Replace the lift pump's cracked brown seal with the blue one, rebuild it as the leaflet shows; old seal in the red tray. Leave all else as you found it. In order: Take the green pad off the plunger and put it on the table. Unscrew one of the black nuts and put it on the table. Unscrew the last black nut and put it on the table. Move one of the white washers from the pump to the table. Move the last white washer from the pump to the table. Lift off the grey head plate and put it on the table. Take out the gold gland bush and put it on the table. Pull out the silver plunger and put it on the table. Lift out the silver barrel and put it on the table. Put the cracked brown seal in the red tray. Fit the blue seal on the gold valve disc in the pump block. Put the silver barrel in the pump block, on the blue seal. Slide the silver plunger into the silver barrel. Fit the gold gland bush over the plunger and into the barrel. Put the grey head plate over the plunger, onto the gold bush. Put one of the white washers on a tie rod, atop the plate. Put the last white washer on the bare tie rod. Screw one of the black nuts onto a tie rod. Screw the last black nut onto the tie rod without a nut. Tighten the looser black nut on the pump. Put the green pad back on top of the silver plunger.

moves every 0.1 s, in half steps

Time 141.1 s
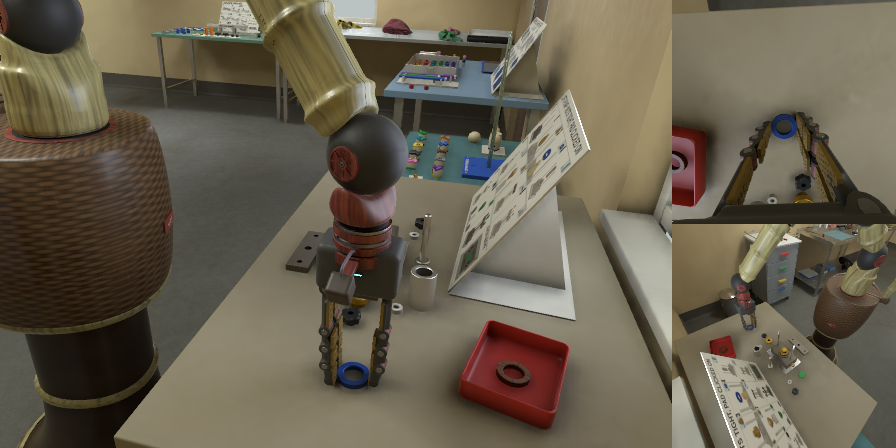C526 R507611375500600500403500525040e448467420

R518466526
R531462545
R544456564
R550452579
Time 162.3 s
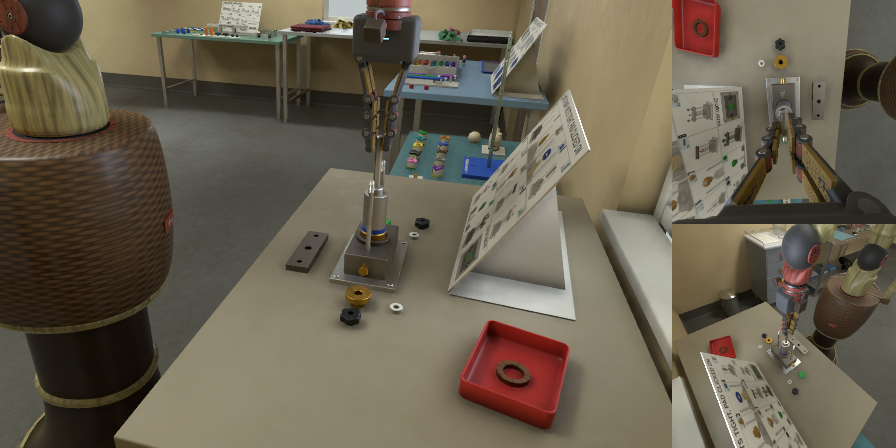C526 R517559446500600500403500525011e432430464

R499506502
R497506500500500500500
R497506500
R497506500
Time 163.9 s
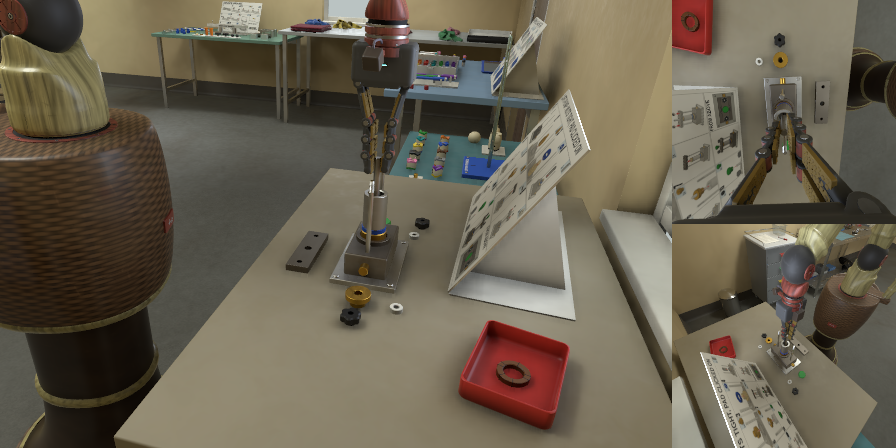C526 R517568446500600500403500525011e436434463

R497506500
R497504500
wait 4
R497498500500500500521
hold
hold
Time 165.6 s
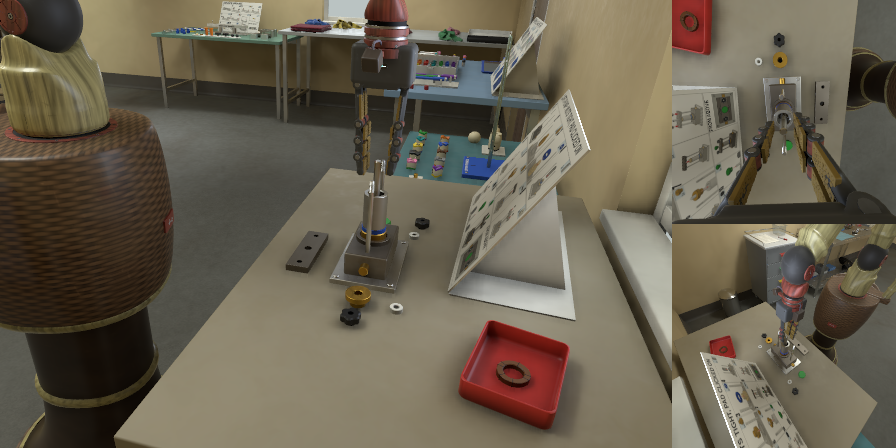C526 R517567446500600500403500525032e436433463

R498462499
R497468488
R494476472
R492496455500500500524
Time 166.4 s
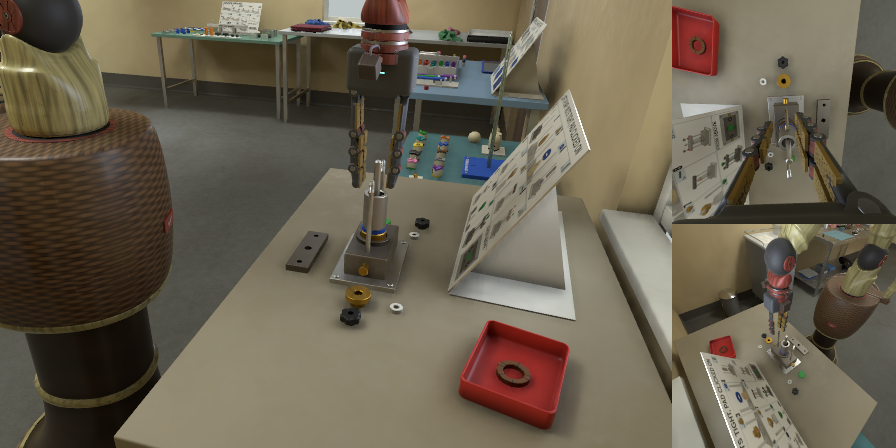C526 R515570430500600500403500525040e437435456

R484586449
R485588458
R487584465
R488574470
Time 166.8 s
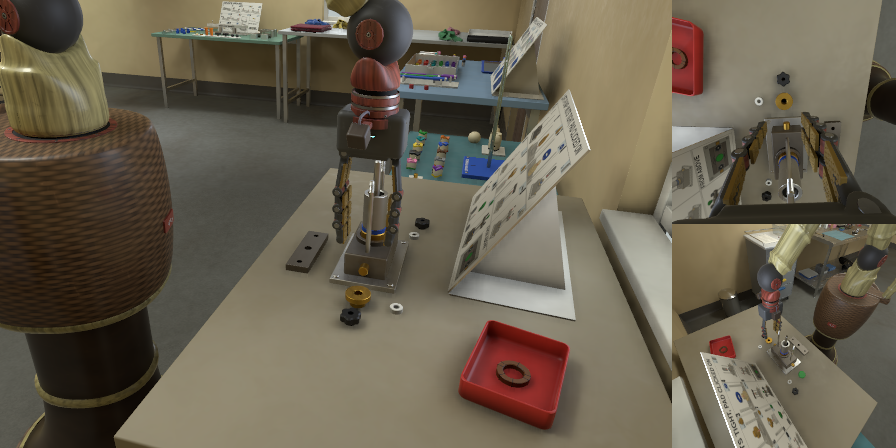C526 R512589420500600501403500525056e444445448

R488566476
R491550483
R492536491
R494518495
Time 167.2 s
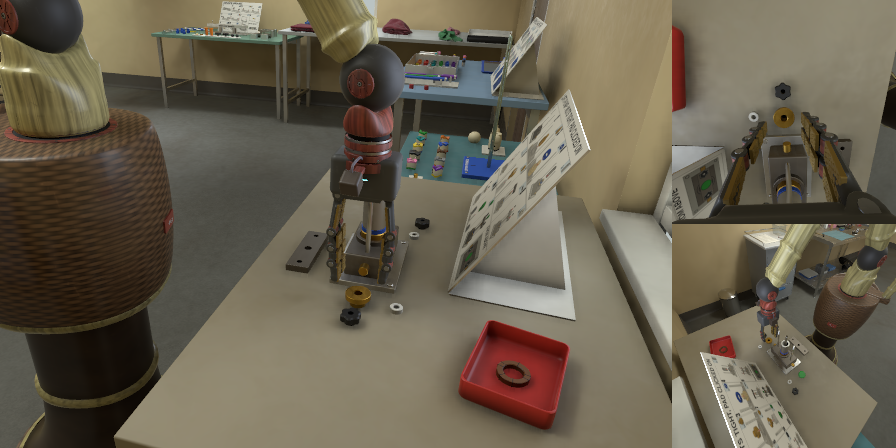C526 R510601416500600500403500525056e448452444

hold
hold
R499496502
hold
hold
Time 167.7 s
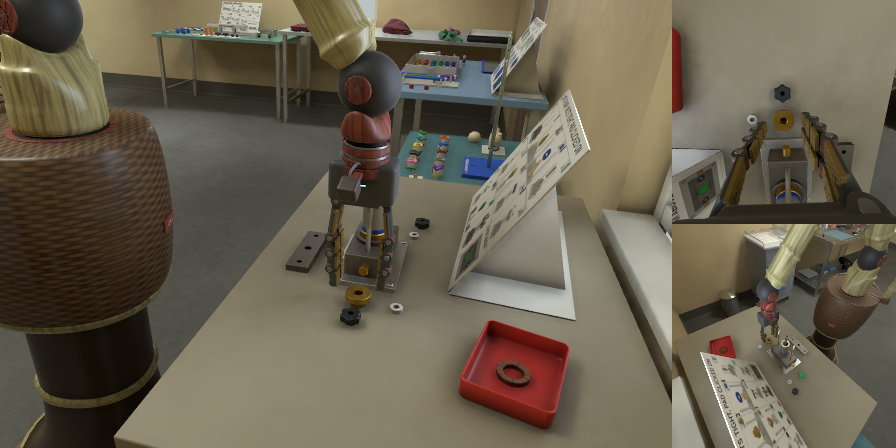C526 R510602416500600500403500525056e448452444

hold
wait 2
R499508502
R498520499
R498520499
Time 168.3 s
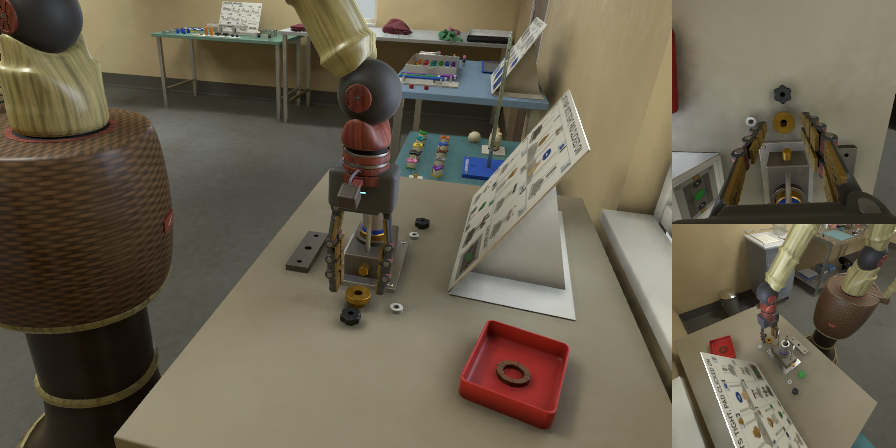C526 R510605415500600500403500525056e449454443

R498512499
R496506502
R496506502
R498506503
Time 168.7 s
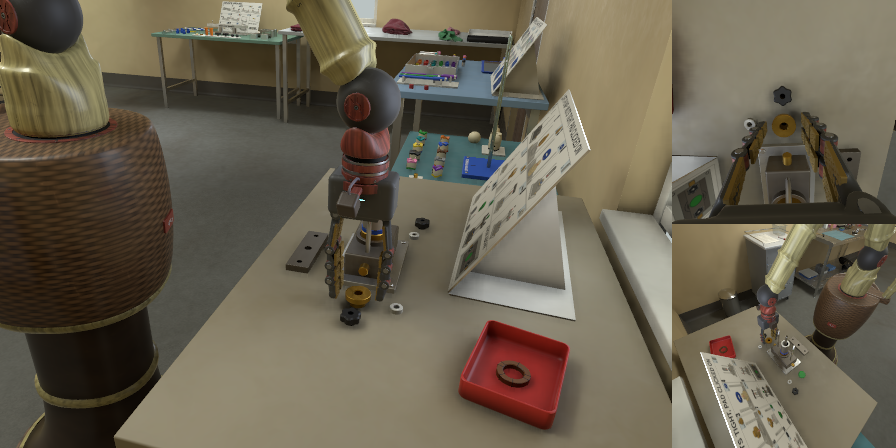C526 R510607415500600500403500525056e450455442

R499506502
R499502502
hold
R498496503500500500472
hold
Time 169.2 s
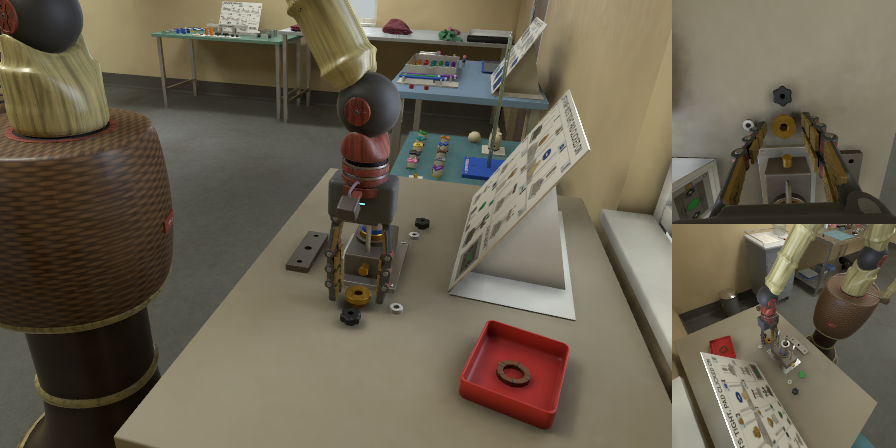C526 R510608415500600500403500525056e451456442

R499496502
hold
hold
hold
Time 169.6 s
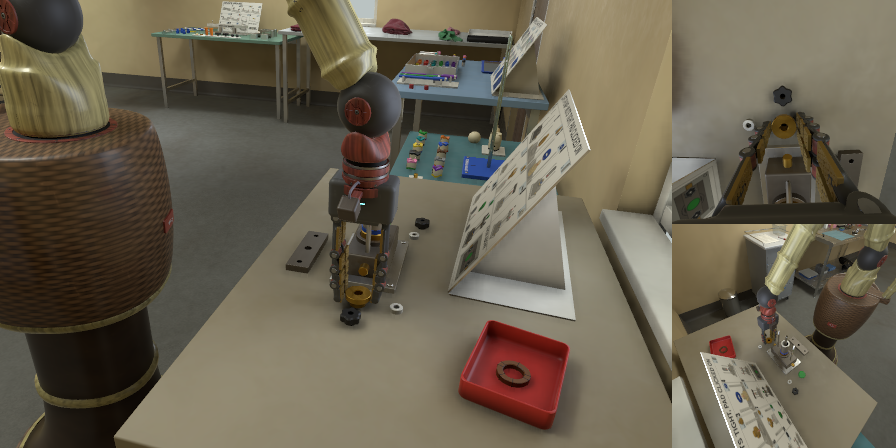C526 R510608415500600500403500525038e451456442

hold
hold
hold
hold
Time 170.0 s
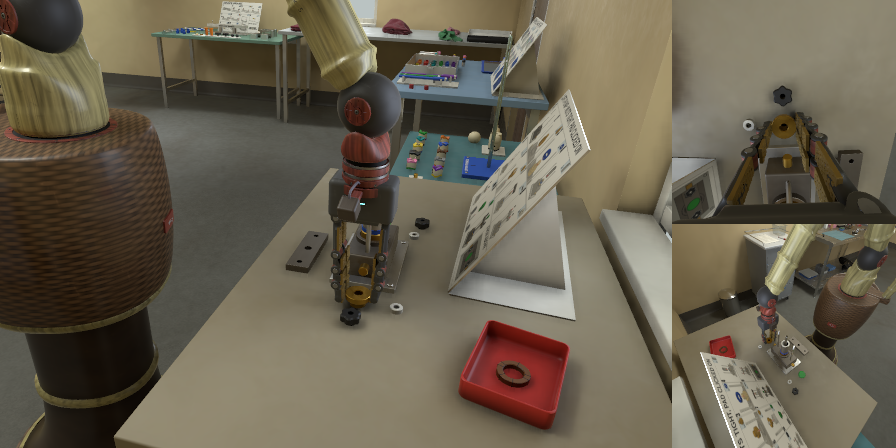C526 R510608415500600500403500525038e451456442

R499492502
R499476502
R500452503
R500424503
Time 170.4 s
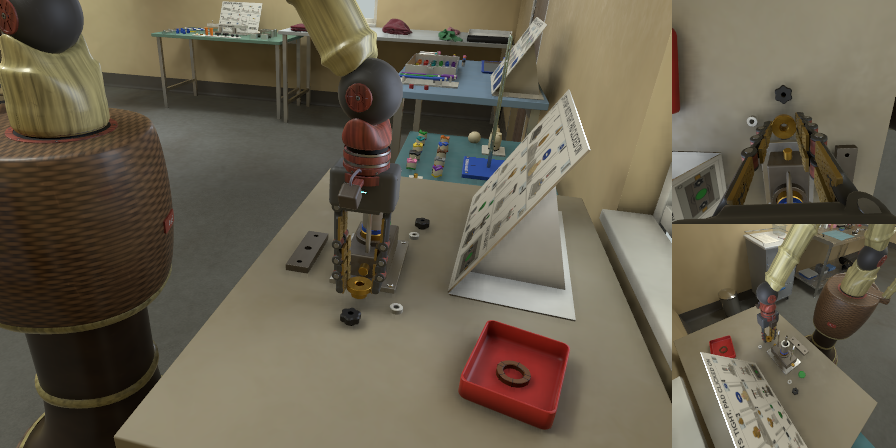C526 R510602415500600500403501525037e449454443

R499404504
R501390508
R502384517
R506384528
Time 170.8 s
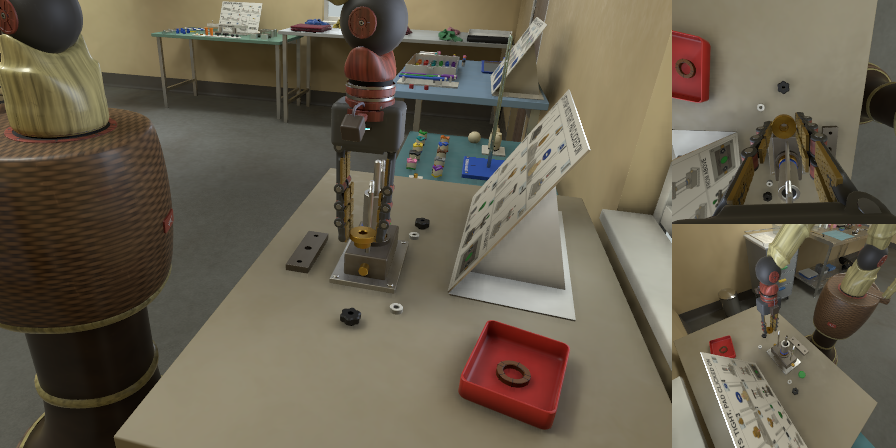C526 R511580418501600499403501525037e440442448

R512386537
R515396552
R517408566
R517426582
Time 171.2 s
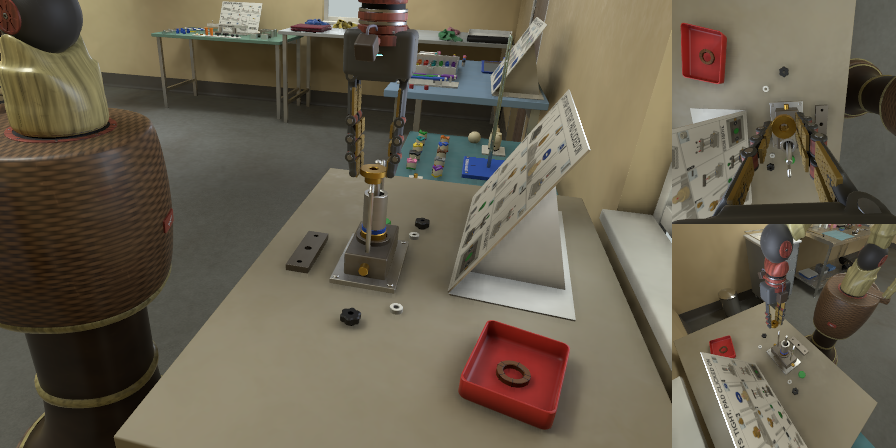C526 R514560429501600499403501525037e432432456

R517444589
R513470584
R509490570
R504506546
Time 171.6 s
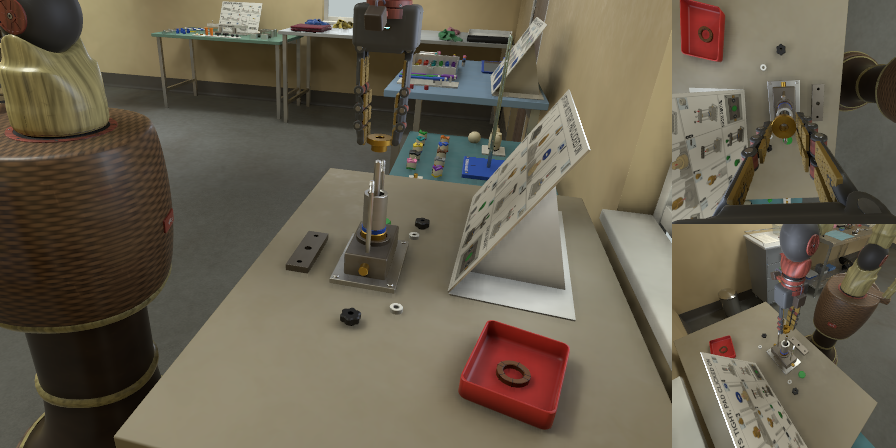C526 R517555445500600499403500525037e431429464

R502512524
R500510510
hold
R497496500
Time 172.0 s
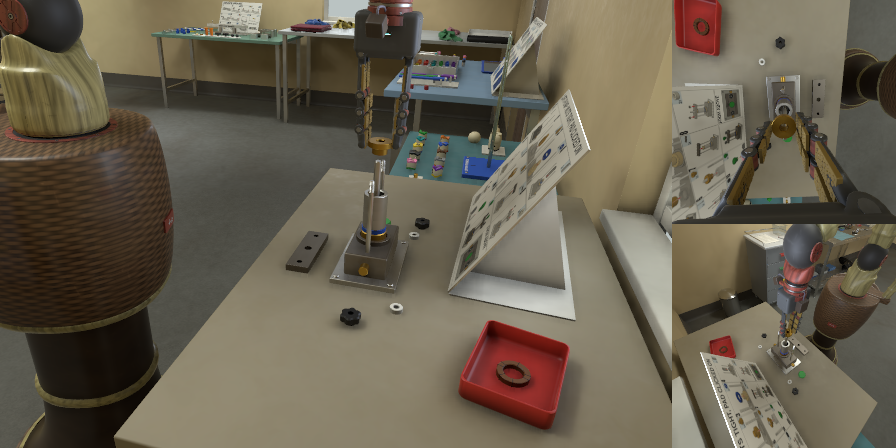C526 R518557447500600500403500525037e432430465

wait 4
R498496499
hold
hold
hold
R496498499
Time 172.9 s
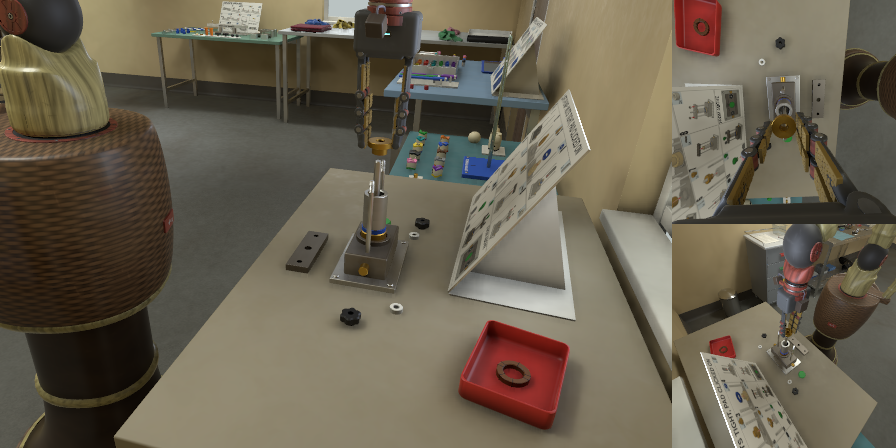C526 R518557447500600500403500525037e432430465

R497502498
R497506498
R496508499
R496508499
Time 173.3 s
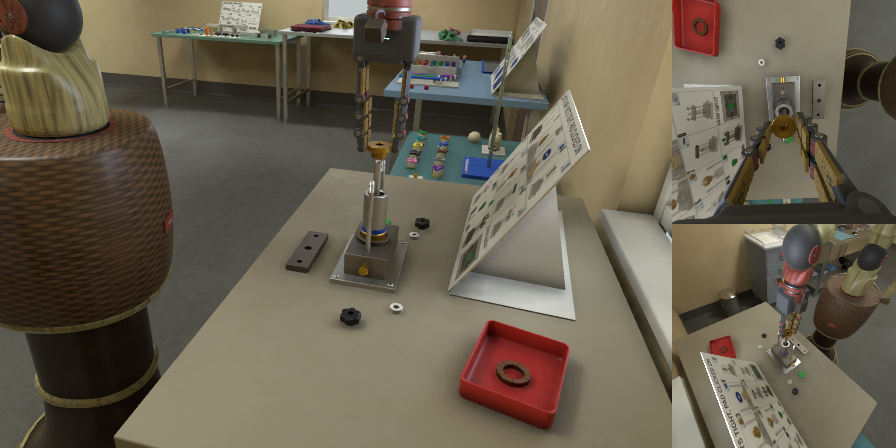C526 R517559446500600500403500525037e432430464

R497506500
R498506499
R500508500
R498508499
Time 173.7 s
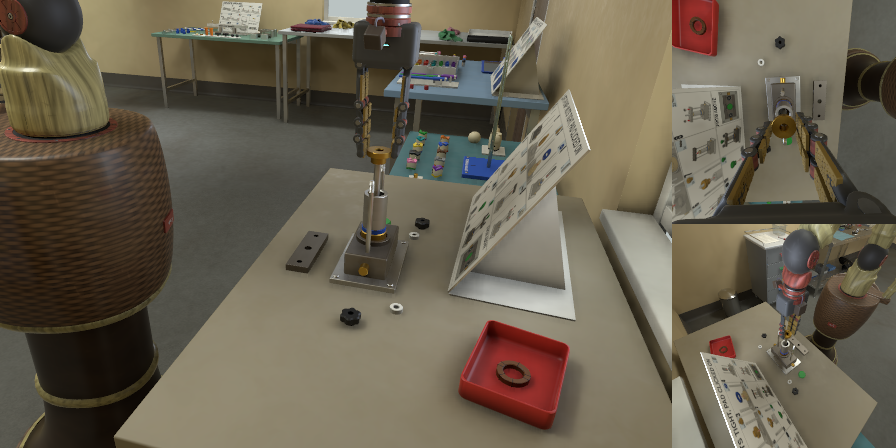C526 R517561446500600500403500525037e433431464

R497508500
R497508500
R497508500
R499506502
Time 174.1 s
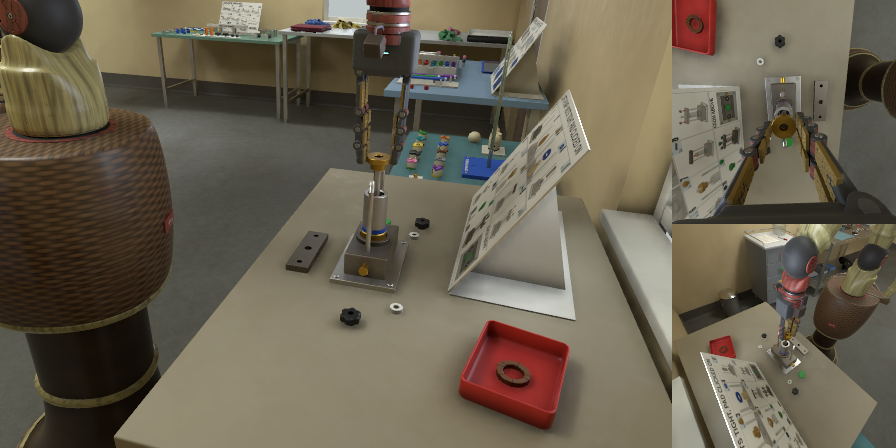C526 R517564446500600500403500525037e435432464

R499506502
R499506502
R497508500
R497508500
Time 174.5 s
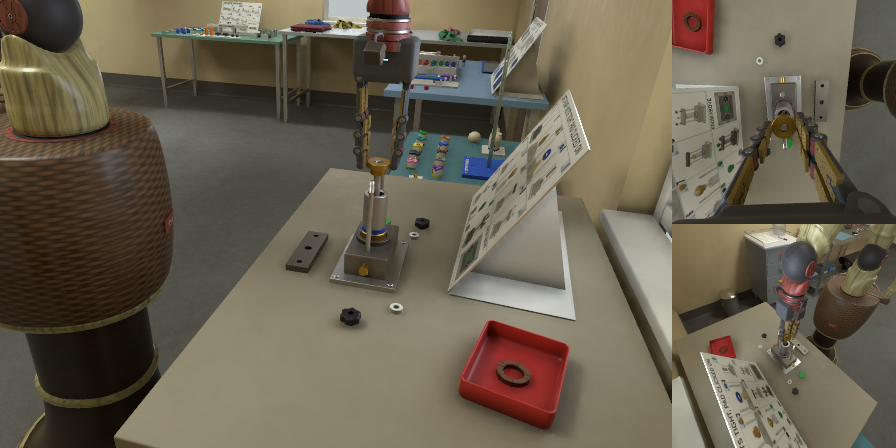C526 R518566446500600500403500525037e436433464

R497508500
R498506499
R498506499
R498508499
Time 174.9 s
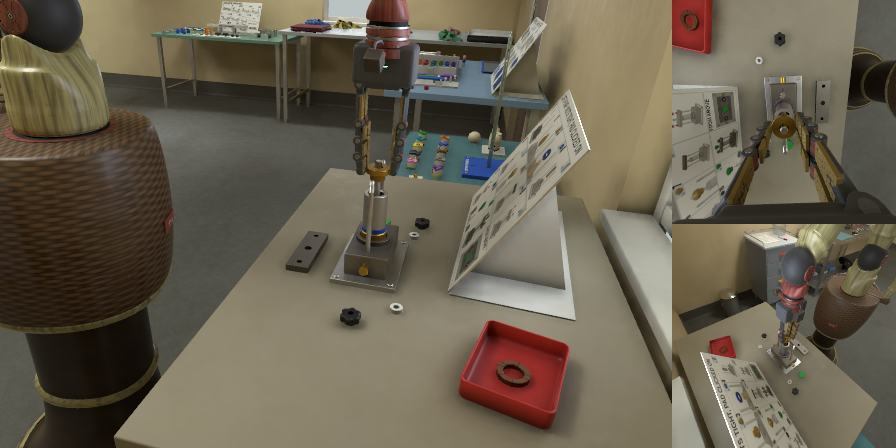C526 R518569446500600500403500525037e437434463

R497508500
R497508500
R499506502
R498508503
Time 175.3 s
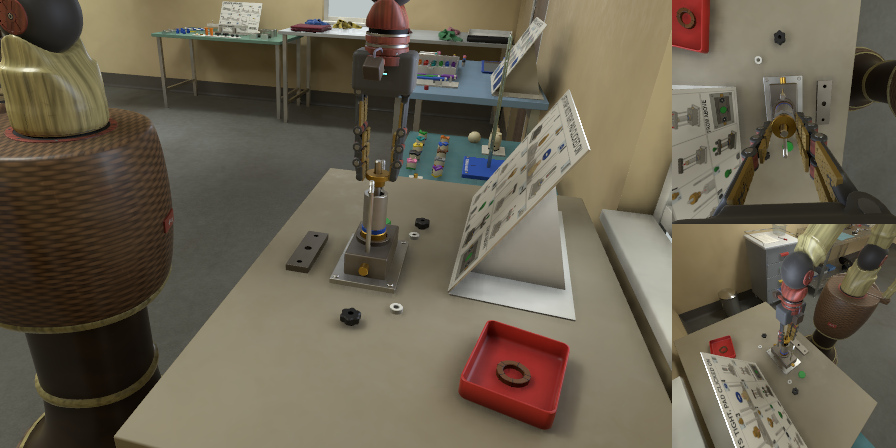C526 R518571446500600500403500525037e438435463

R498506503
R497506500
R497506498
R497506498
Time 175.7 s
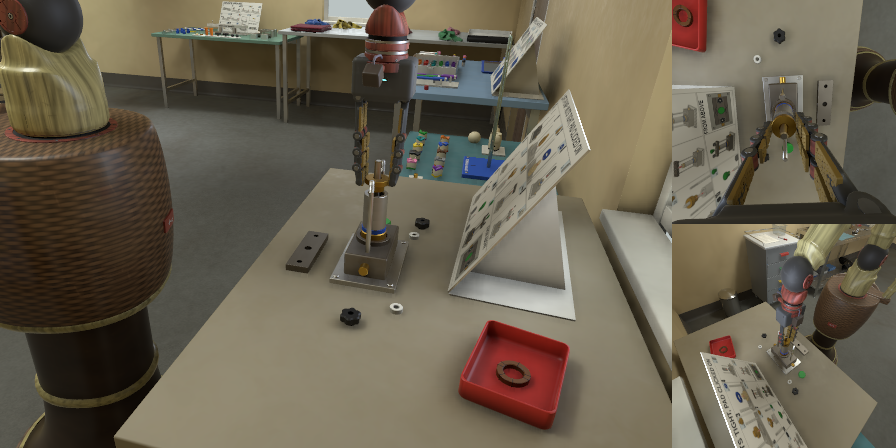C526 R517573446500600500403500525037e439436463

R498506499
R497508500
R497508500
R497508500
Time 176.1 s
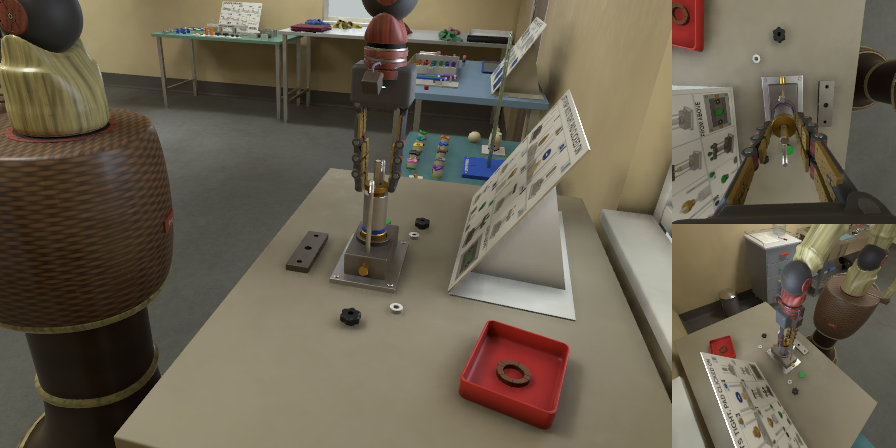C526 R517576446500600500403500525037e440437463

R498508499
R497506500
hold
R497498500
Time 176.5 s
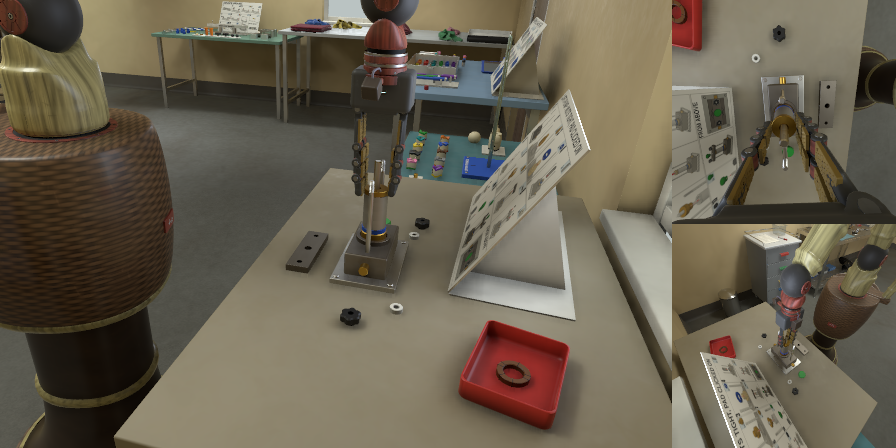C526 R517577446500600500403500525037e440438462

hold
hold
R497498500500500500519
hold
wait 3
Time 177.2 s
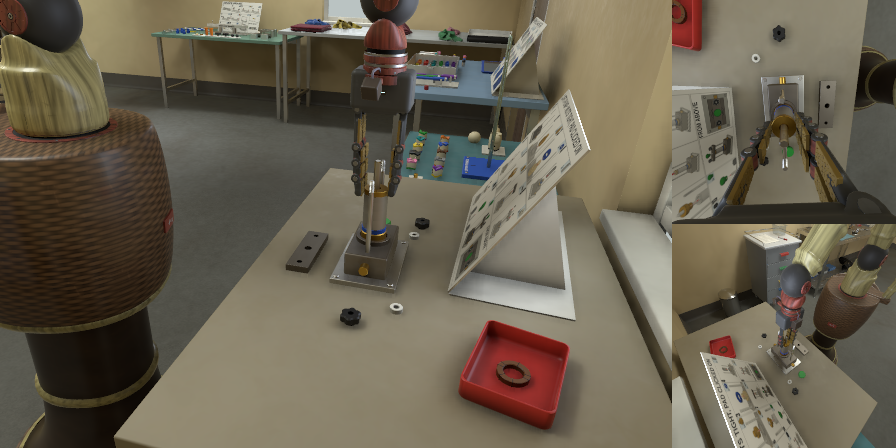C526 R517577446500600500403500525040e441438462

hold
hold
hold
R500486500
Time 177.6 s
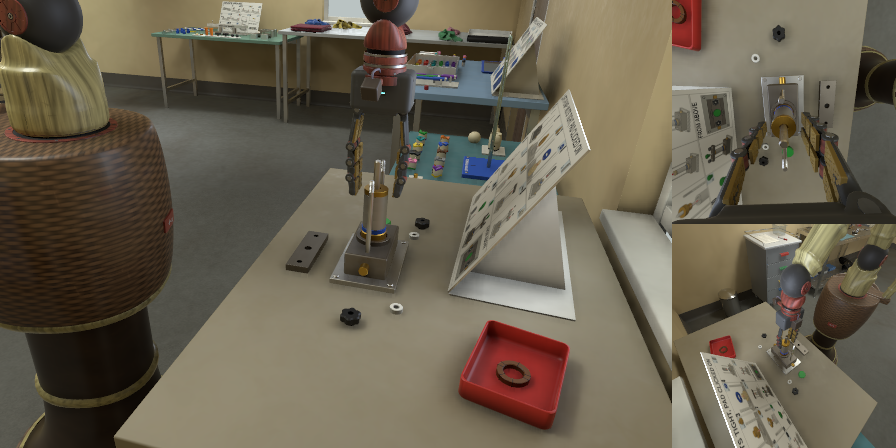C526 R517578446500600500403500525057e441438462

R500466500
R500446500
R499436502
R499438502
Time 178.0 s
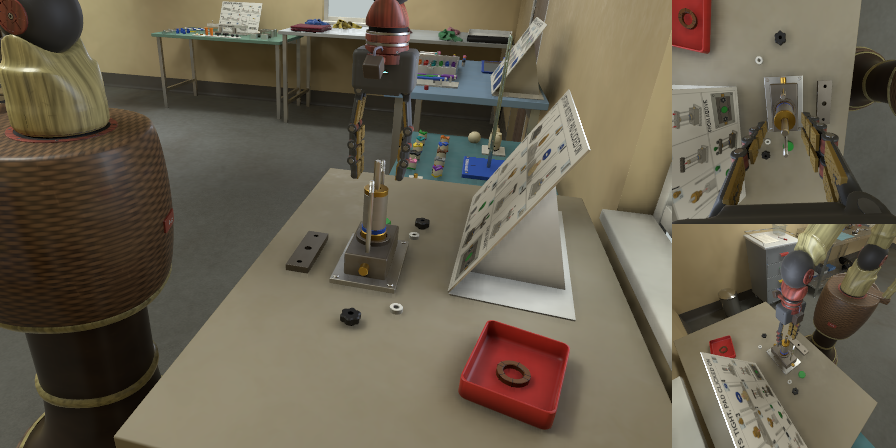C526 R518568446501600500403501525057e436434463

R496452502
R482462504
R461470508
R439480513
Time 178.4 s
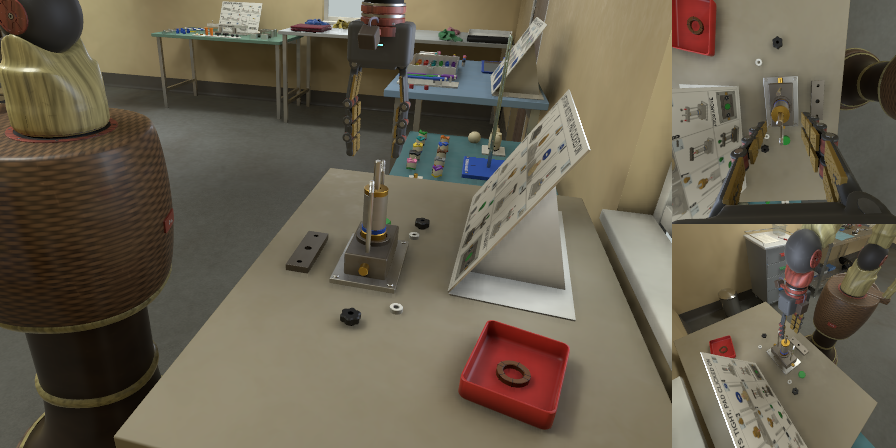C526 R514560447500600500403500525057e430429465

R428498518
R428528520
R431564520
R441588515
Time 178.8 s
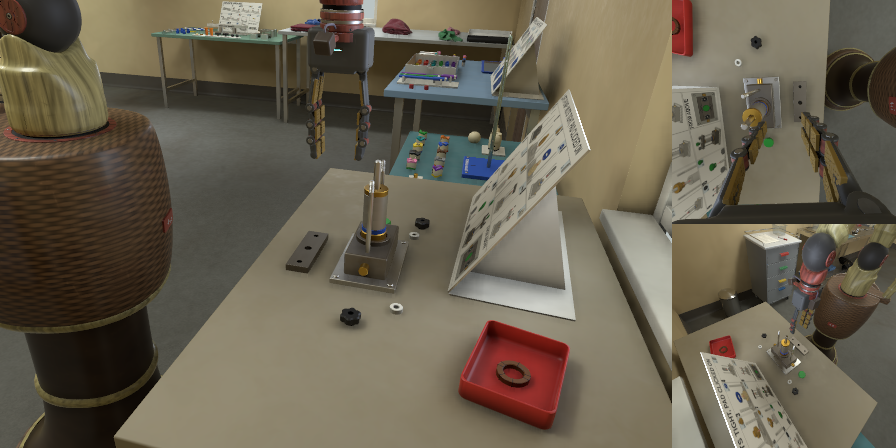C526 R500566451501600500403501525057e423427467

R451600508
R462600503
R469598501
R478590503
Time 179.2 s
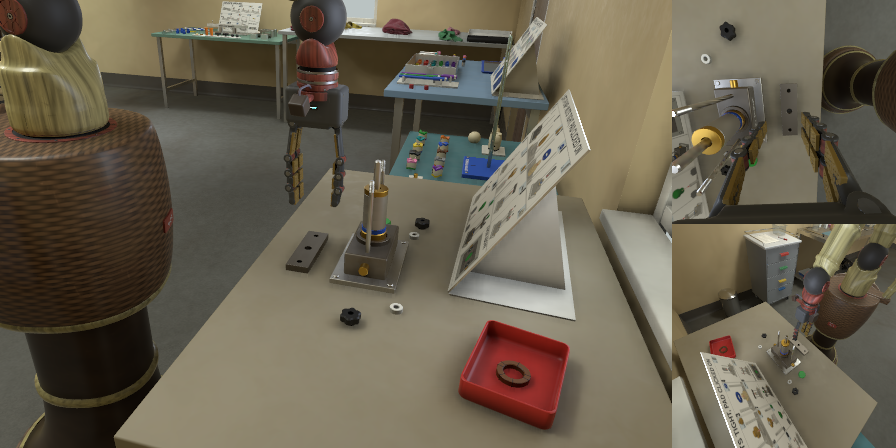C526 R491588452500600500403500525057e431434465

R488578503
R492560504
R492542504
R495524504
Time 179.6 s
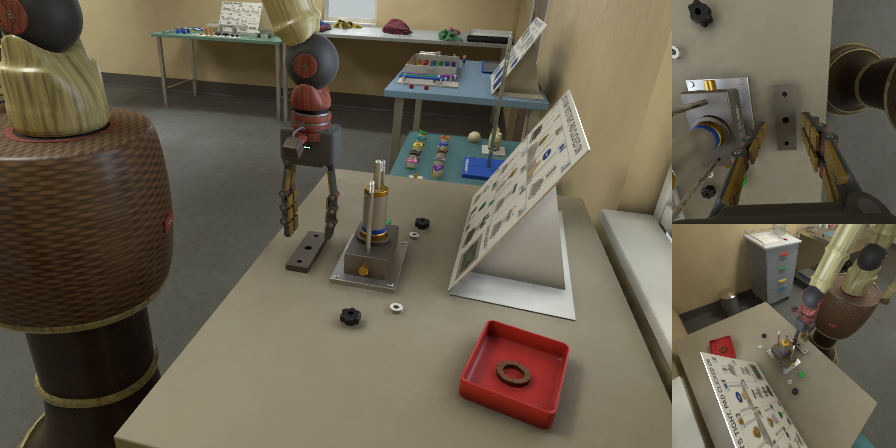C526 R490602453500600500403500525057e439442463

hold
R497498500
hold
hold
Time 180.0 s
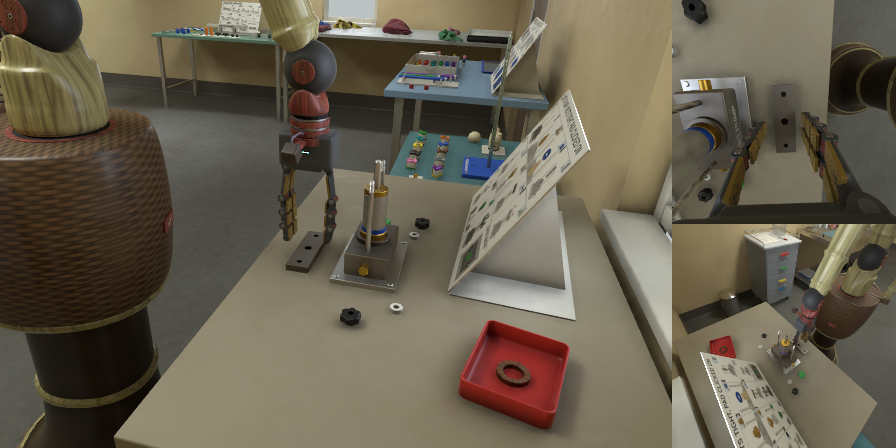C526 R489604453500600500403500525057e439443463

R498510499
R497522498
R496524499
R500518500
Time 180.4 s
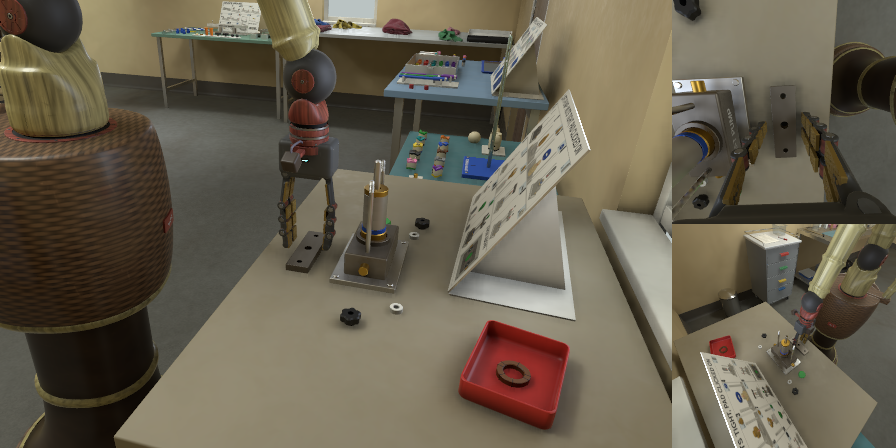C526 R489607453500600500403500525057e442445462

R499512502
R498508503
R496506502
R497506500
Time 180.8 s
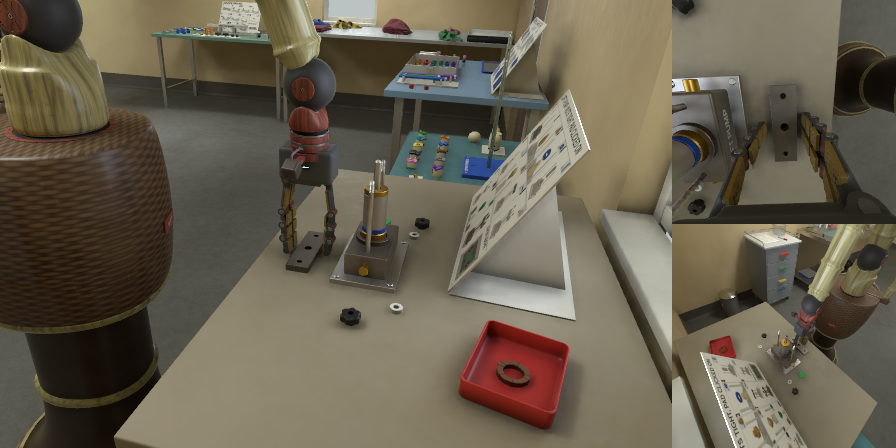C526 R489610453500600500403500525057e443447462

R497504500
hold
hold
R498496499500500500472
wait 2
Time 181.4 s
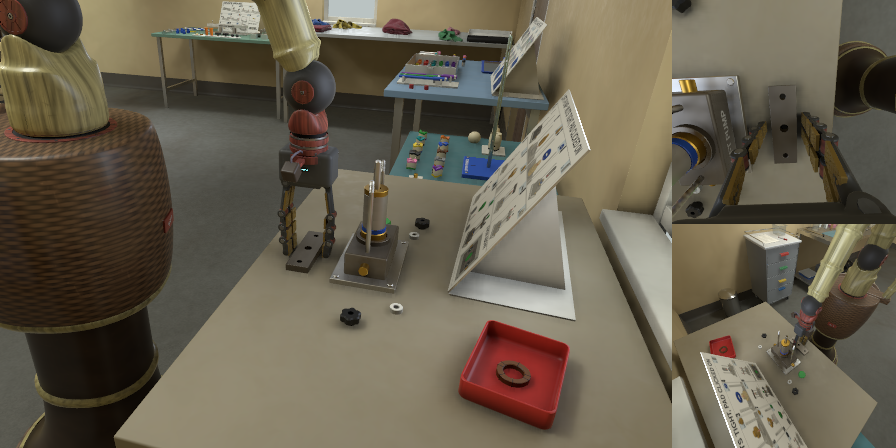C526 R489611453500600500403500525057e444447462

hold
hold
hold
hold
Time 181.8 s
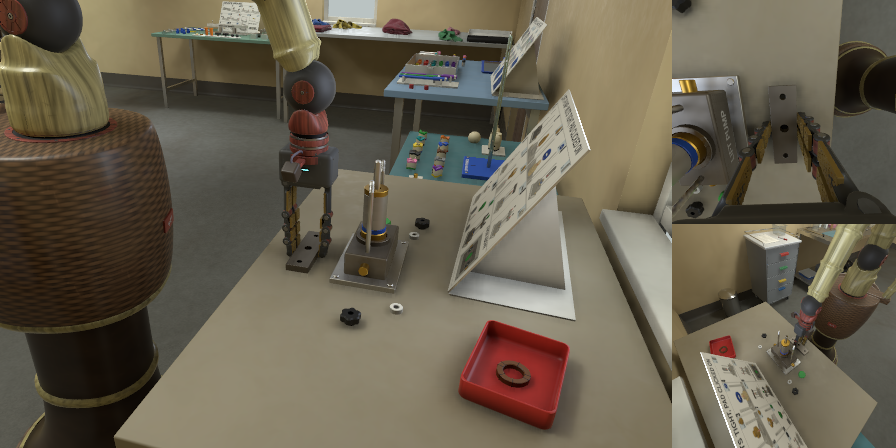C526 R489611453500600500403500525040e444447462

hold
hold
hold
R499496502
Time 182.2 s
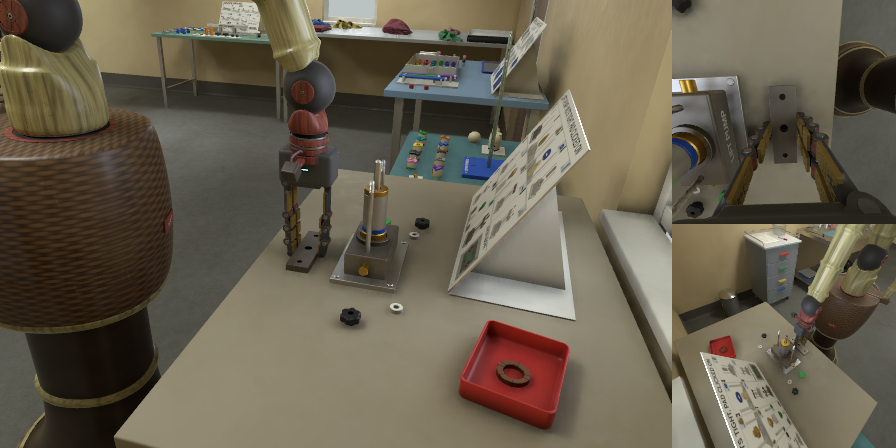C526 R489611453500600500403500525040e444447462

R499482502
R498466499
R502440497
R505422496
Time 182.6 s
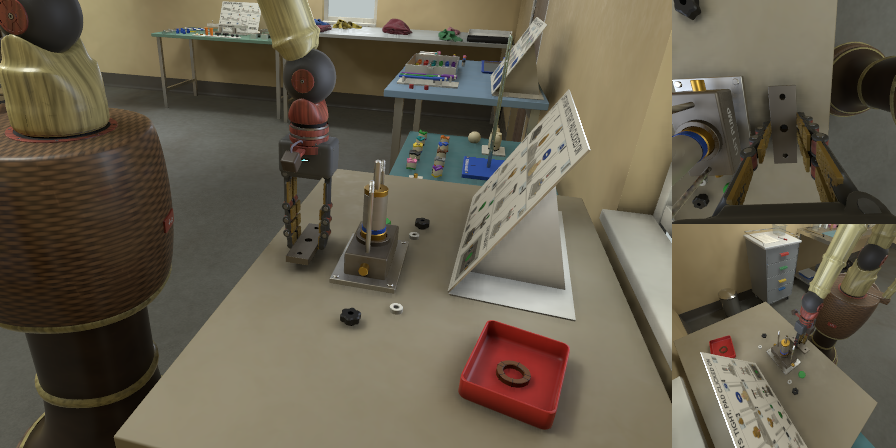C526 R489605453500600500403500525040e440443463

R516402495
R525394494
R533388493
R536390493
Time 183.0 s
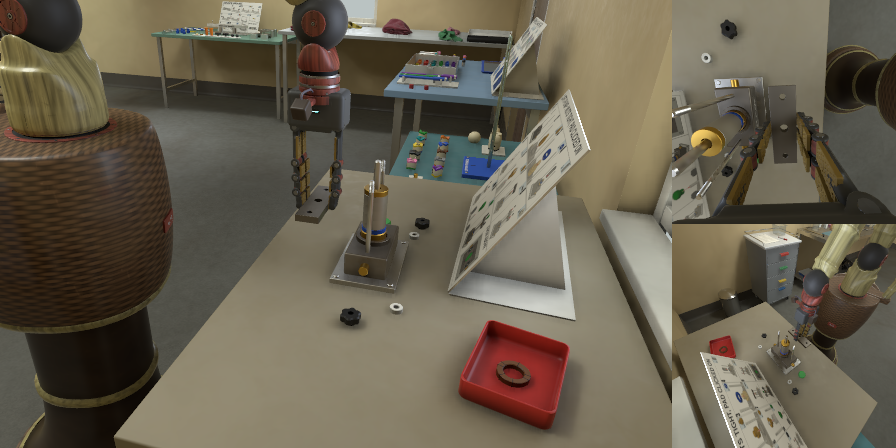C526 R494584452501600500403501525040e430433465

R539392489
R544396486
R557410486
R567430486
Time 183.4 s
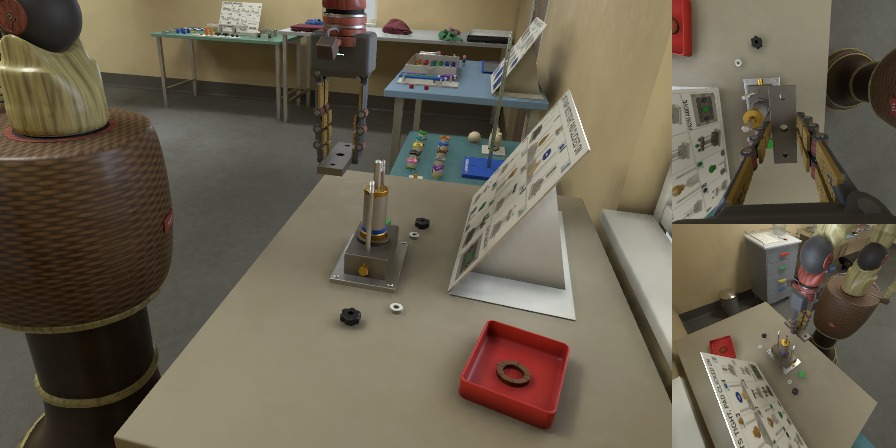C526 R504563450500600500403500525040e425427466

R567460486
R559484485
R541502489
R525508494
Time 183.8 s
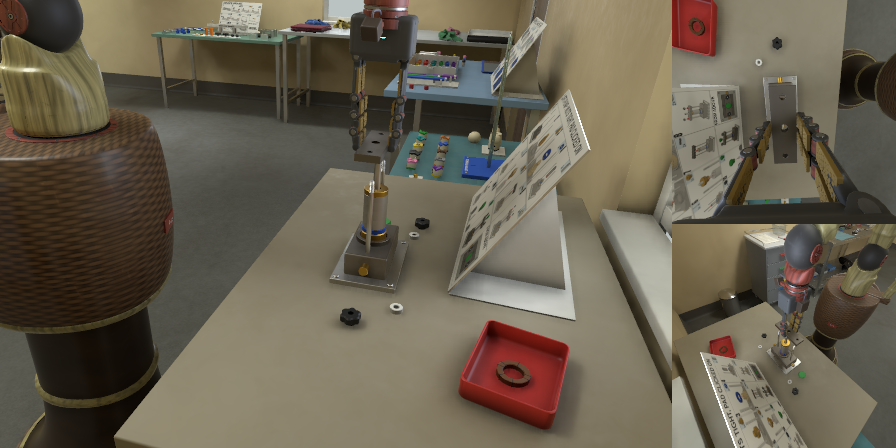C526 R517559447499600500403499525040e432430464

R508504499
R500498500
hold
hold
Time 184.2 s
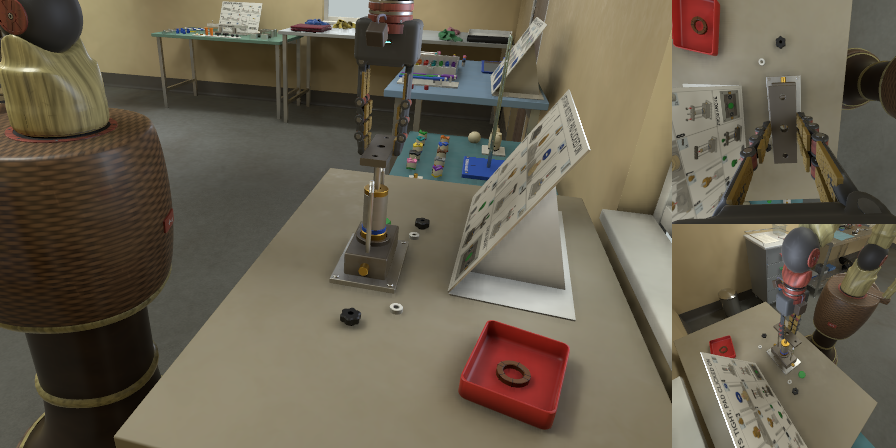C526 R518560447500600500403500525040e433431464

hold
R498502499
R496506499
R493508499
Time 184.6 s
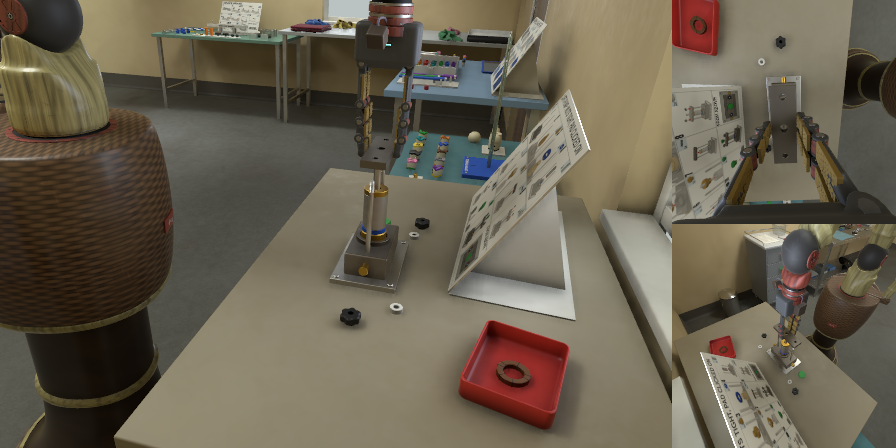C526 R518561446500600500403500525040e434431464

R493506499
R494506501
R496508502
R497508500
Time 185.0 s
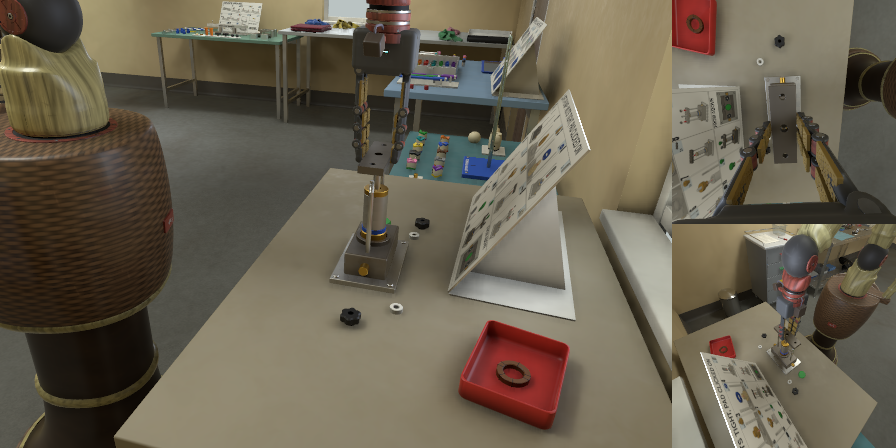C526 R517564446500600500403500525040e434432464

R497506500
R498506499
R498506499
R498506499
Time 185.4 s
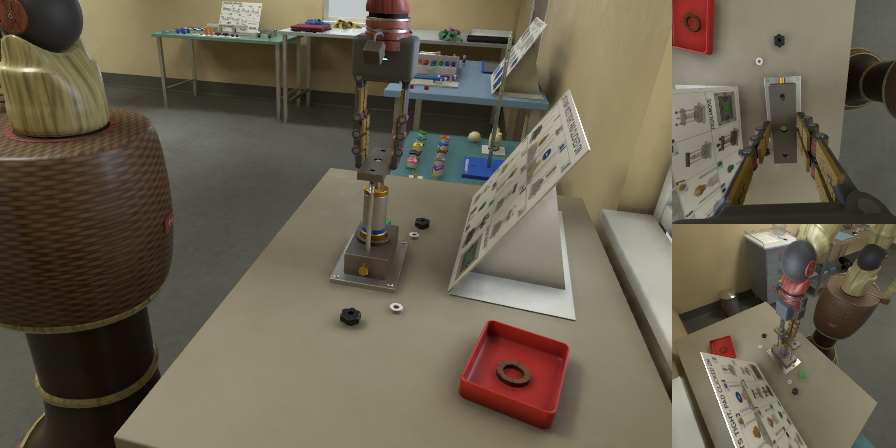C526 R517566446500600500403500525040e435433463

R498504499
R497506500
R497506500
R497510500
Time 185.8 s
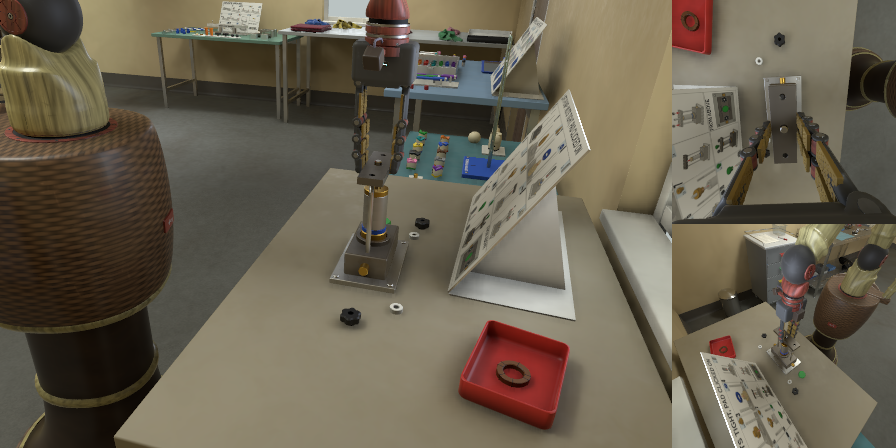C526 R517568446500600500403500525040e436434463

R497508500
R497506500
R496506502
R496506502
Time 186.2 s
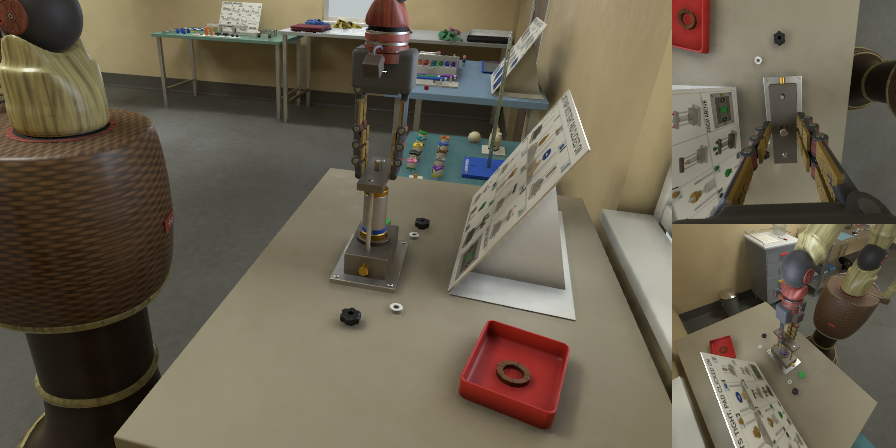C526 R517570446500600500403500525040e437435463

R498508503
R499508502
R497508500
R497508500
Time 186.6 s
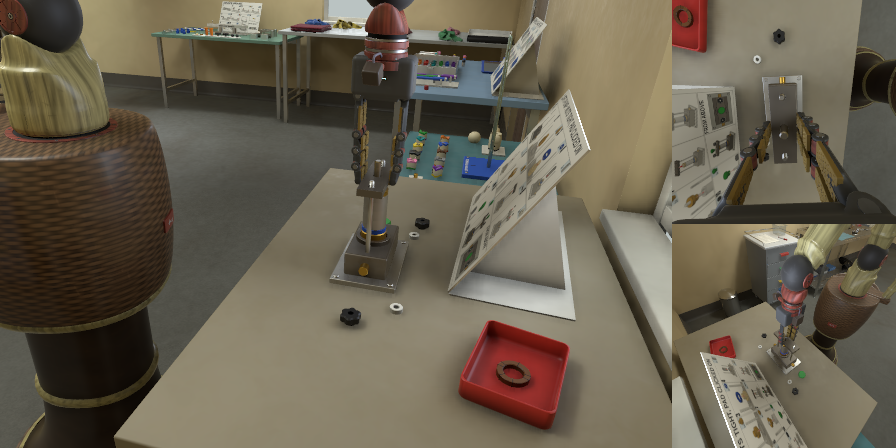C526 R517573446500600500403500525040e438436463

R497506500
R499506502
R499504502
hold
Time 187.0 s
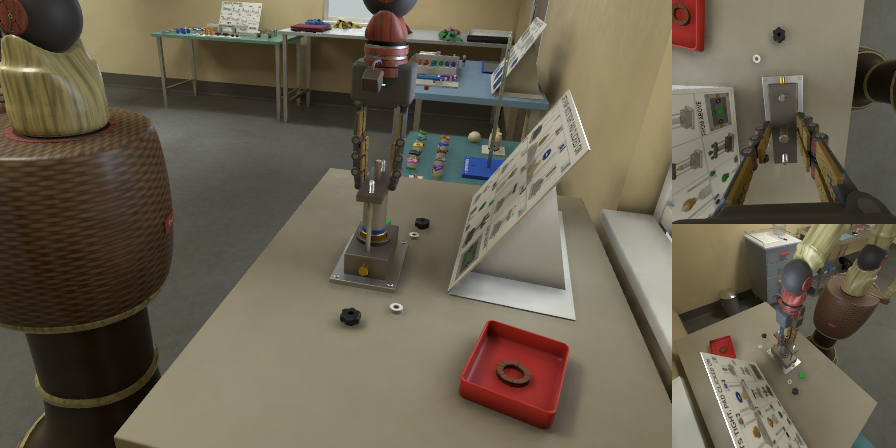C526 R517575446500600500403500525040e439437463

R499500502
hold
hold
R497496500
hold
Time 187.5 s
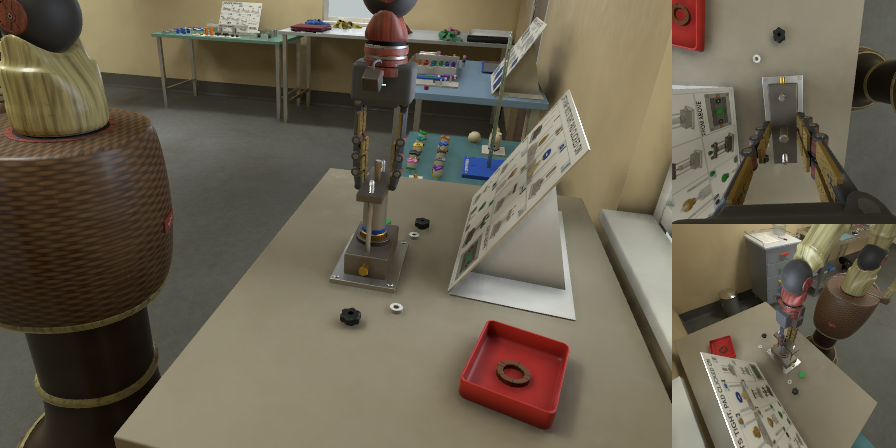C526 R517575446500600500403500525040e439437463

hold
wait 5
R497496500500500500516
hold
hold
